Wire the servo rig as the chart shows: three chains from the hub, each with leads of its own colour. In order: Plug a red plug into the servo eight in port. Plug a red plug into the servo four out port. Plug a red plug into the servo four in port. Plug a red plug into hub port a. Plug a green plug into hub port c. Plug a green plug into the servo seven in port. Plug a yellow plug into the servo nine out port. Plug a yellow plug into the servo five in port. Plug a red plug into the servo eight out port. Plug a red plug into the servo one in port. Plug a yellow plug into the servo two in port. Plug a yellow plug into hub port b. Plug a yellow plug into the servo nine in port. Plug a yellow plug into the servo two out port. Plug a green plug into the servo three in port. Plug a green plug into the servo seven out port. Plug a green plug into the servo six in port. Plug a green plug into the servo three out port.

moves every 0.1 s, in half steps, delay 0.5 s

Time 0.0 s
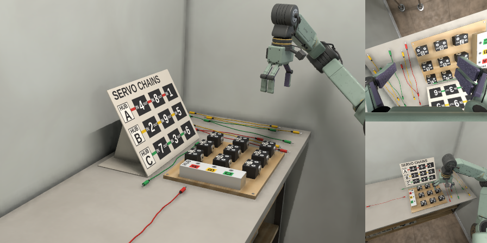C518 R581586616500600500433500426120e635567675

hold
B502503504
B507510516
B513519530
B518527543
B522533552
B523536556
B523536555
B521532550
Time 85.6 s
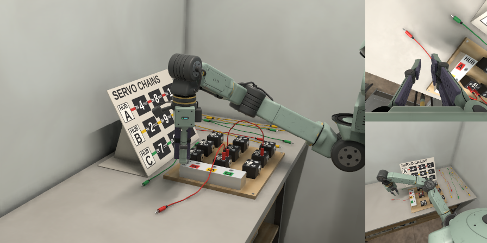C518 R501616537501600500491500600023e554592601

R486518478498476501500
R485518483500476500500
R486516484500478500500
R492510493500486500500
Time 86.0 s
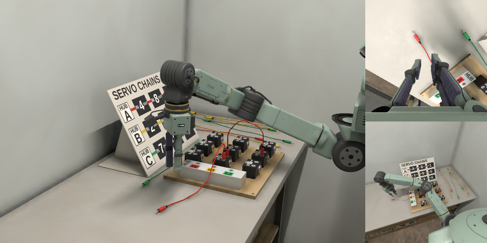C518 R496620531501600501466500594023e552594592

hold
hold
hold
R495506494500492500500
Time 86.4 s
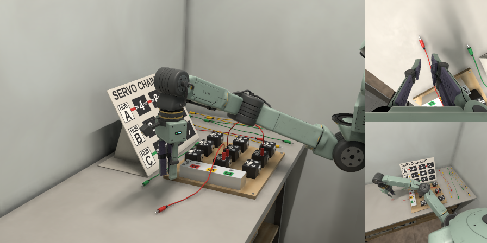C518 R493624527501600500452500588023e551596588

R492514488500482500500
R492522488500480500500
R491524491499480503500
R491528491499480503500
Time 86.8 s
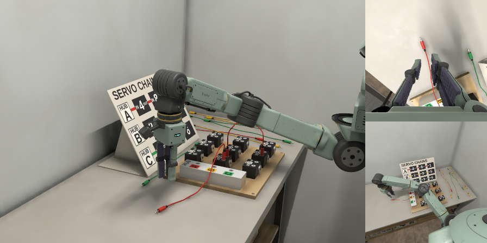C518 R493625527501600500448500585023e551596587

R494532492500480500500
R496532491500482500500e497506499
R497530493500484500500
R497516497500490500500
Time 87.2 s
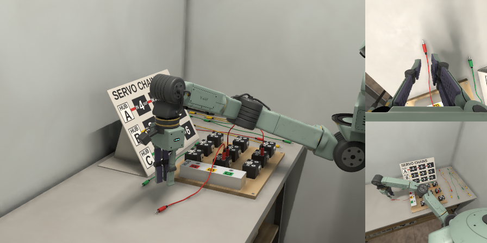C518 R491628525501600500438500579023e550598585

hold
hold
hold
Re503486503
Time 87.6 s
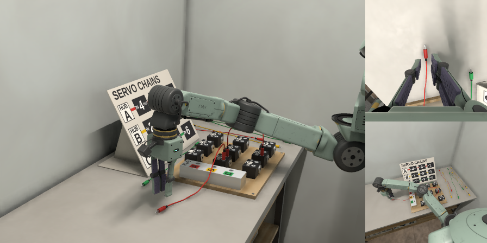C518 R490635523500600500427500569023e549600585

Re511468504
R502500499e514458502
Re517456499
Re518456496
Re518458492
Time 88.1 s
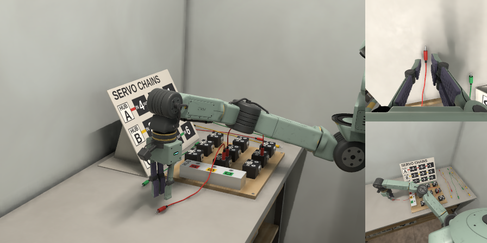C518 R490636523500600500425500567023e549601585

Re519458489
Re518460487
Re519462485
hold
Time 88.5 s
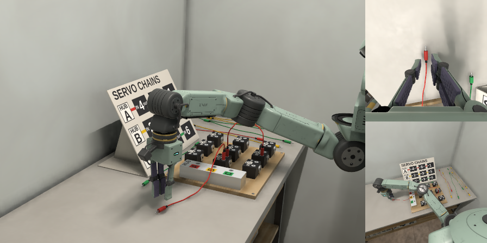C518 R490636522500600500425500567023e552593585

hold
R498500501
hold
hold
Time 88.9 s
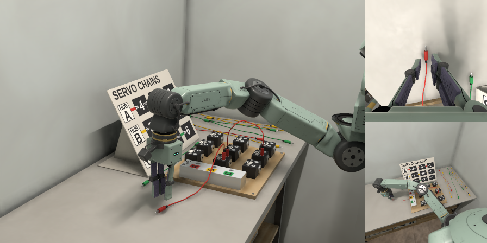C518 R490636522500600500425500567023e557582582

R502508499
R502516499500498500500
R502524499500496500500
R504526498500496500500e491516515
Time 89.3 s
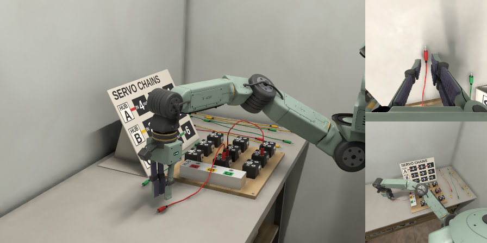C518 R490636522500600500425500567023e557582582

R502526499
R498526501500498500500e491518513
R500522500
R500518500e493516510
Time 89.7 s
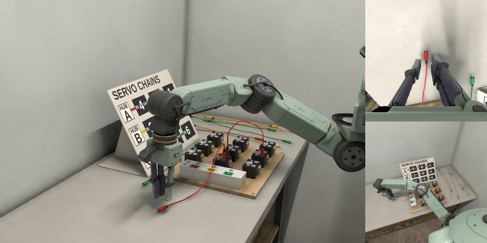C518 R490638522500600500425500566023e557582582

R500510500
hold
hold
hold
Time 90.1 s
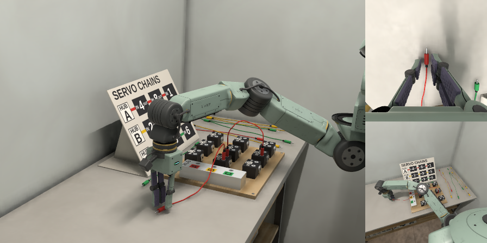C518 R490644522500600500424500564023e555585585

R497498499500500500486e497510503
hold
hold
hold
hold
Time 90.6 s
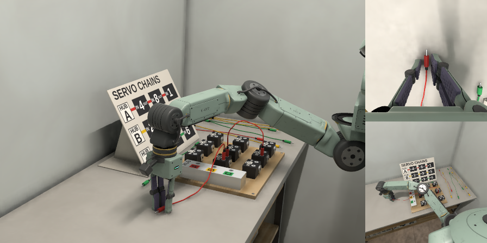C518 R490646522500600500423500564023e554588586

hold
R500500500500500500497
hold
hold
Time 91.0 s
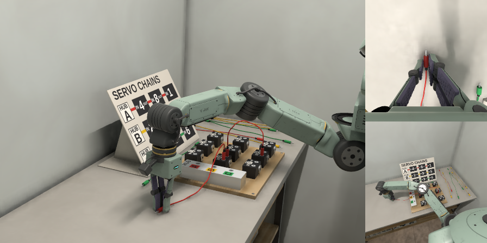C518 R490646522500600500423500564011e553589586

hold
hold
hold
R503490505500508500500e502502508
R502480510500516500500e500506513
